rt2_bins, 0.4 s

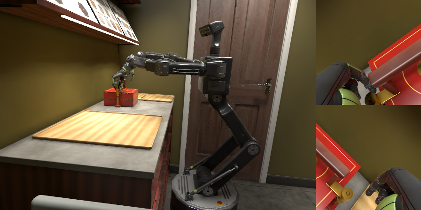R 667 -217 1032, 0 0 -100, 98 19 0, 22, tips 15 21 124, 16 73 125, 6 43 74, -10 40 66, -21 39 59. L 674 60 994, 0 0 -100, -100 -4 0, 6, tips 5 -32 125, 25 -62 125, 7 -44 70, -9 -39 63, -21 -39 56. Base. Camera 289 1425 1196, 7 -97 -22, -100 -8 4

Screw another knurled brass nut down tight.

0 128 128 128 128 128 128 195 128 128 128 128 128 128 128 128 128 128 128 128 128 128 128 128 128 128 128 128 128 247 121 137 130 135 120 130 128 128 128 128 128 128 128 128 128 128 128 128
